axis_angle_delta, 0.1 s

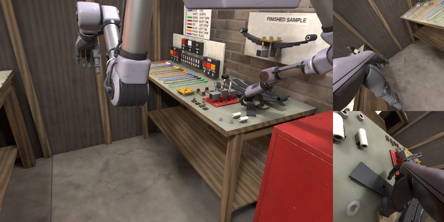R 301 -460 883, 18 -33 -93, 81 58 -5, 33, tips 15 14 112, 24 79 113, 5 43 74, -11 40 66, -27 38 60. L 439 298 1143, 0 0 -100, -100 0 0, 96, tips 15 12 123, 26 -105 124, 5 -106 125, -16 -106 122, -40 -102 103. Base. Camera -473 443 1353, 81 -41 -41, -45 -89 -1

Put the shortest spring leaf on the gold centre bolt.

right position: 0.1 0.1 -0.7; rotation: -1.00 -0.09 0.00 0.8; gripper: 3.4; thumb: 0.0 -0.1 0.0; index: 0.0 0.0 0.0; middle: 0.0 0.0 0.0; ring: 0.0 0.0 0.0; little: 0.0 0.0 0.0
left position: 0.0 0.0 0.0
base: 0.0 0.0 0.0
